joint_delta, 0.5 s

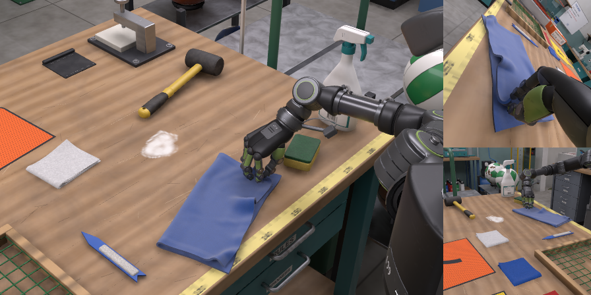R joints 119 135 63 91 -70 -69 -72, 263 -490 23, 8 4 -100, 90 42 9, 12, tips 17 37 112, 24 59 112, 6 70 114, -11 64 111, -27 64 99. Torso joints 828. Camera 427 651 977, -5 -79 -61, -100 5 2

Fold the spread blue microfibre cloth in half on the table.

R498501502503500500503492t501507499i500499500m500495500r500497500l500499500
